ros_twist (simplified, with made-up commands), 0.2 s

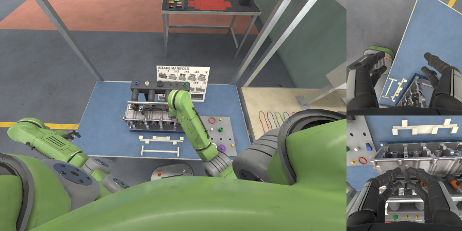R 420 -80 288, 26 -4 -97, 18 98 1, 12, tips 18 -14 147, 18 14 147, -18 13 146, -18 -14 147. L 334 518 237, 0 -1 -100, 98 18 0, 84, tips 18 50 146, 18 -50 147, -18 -50 147, -18 50 147. Base. Camera 92 -7 934, 45 -7 -89, -14 -99 0

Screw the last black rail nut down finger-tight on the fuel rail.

right_twist: {linear: {x: 0.028, y: -0.015, z: 0.003}, angular: {x: 0.00, y: 0.00, z: 0.00}}
right_gripper: {position: 0.012}
right_thumb: {thumb_x: 0.000, thumb_y: 0.000, thumb_z: 0.000}
right_index: {index_x: 0.000, index_y: 0.000, index_z: 0.000}
right_middle: {middle_x: 0.000, middle_y: 0.000, middle_z: 0.000}
right_ring: {ring_x: 0.000, ring_y: 0.000, ring_z: 0.000}
left_twist: {linear: {x: -0.006, y: 0.001, z: 0.002}, angular: {x: 0.00, y: -0.01, z: 0.00}}
left_gripper: {position: 0.084}
left_thumb: {thumb_x: 0.000, thumb_y: 0.000, thumb_z: 0.000}
left_index: {index_x: 0.000, index_y: 0.000, index_z: 0.000}
left_middle: {middle_x: 0.000, middle_y: 0.000, middle_z: 0.000}
left_ring: {ring_x: 0.000, ring_y: 0.000, ring_z: 0.000}
cmd_vel: {linear: {x: -0.002, y: 0.001}, angular: {z: 0.00}}
